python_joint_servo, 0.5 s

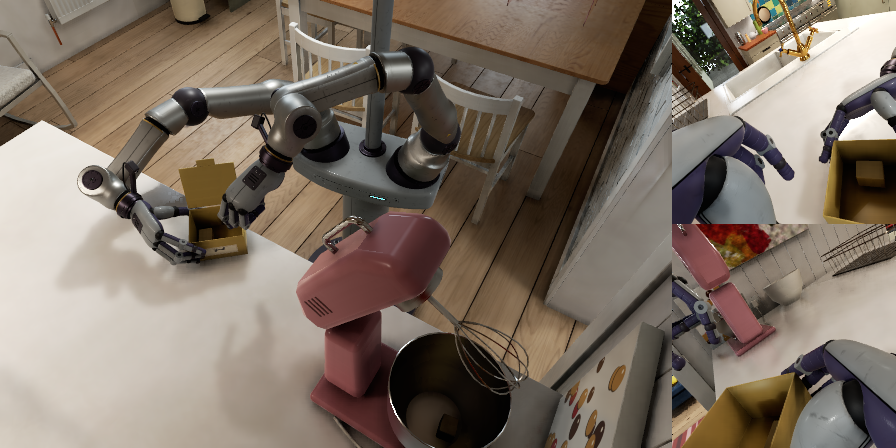R joints 21 55 53 -132 -88 139, 599 -208 47, -49 75 -43, 84 55 0, 106, tips 17 -14 135, 28 116 137, 6 105 138, -17 105 134. L joints -39 39 70 -27 45 31, 585 -78 143, 0 -16 -99, -94 33 -5, 23, tips 16 -20 137, 25 -82 138, 5 -36 99, -11 -31 88. Camera 1096 345 902, -58 -25 -78, -39 92 0
right.servo_j([0.364, 0.955, 0.925, -2.300, -1.532, 2.434])
right.gripper.move(0.106)
right.move_thumb(0.017, -0.014, 0.135)
right.move_index(0.028, 0.116, 0.137)
right.move_middle(0.006, 0.105, 0.138)
right.move_ring(-0.017, 0.105, 0.134)
left.servo_j([-0.683, 0.675, 1.218, -0.472, 0.791, 0.540])
left.gripper.move(0.023)
left.move_thumb(0.016, -0.020, 0.137)
left.move_index(0.025, -0.082, 0.138)
left.move_middle(0.005, -0.036, 0.099)
left.move_ring(-0.011, -0.031, 0.088)

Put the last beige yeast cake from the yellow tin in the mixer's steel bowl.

right.servo_j([0.364, 0.954, 0.925, -2.303, -1.531, 2.438])
right.gripper.move(0.092)
right.move_thumb(0.017, -0.004, 0.138)
right.move_index(0.028, 0.112, 0.138)
right.move_middle(0.005, 0.100, 0.138)
right.move_ring(-0.017, 0.104, 0.134)
left.servo_j([-0.796, 0.911, 0.942, -0.457, 0.899, 0.360])
left.gripper.move(0.022)
left.move_index(0.026, -0.082, 0.138)
left.move_middle(0.005, -0.036, 0.098)
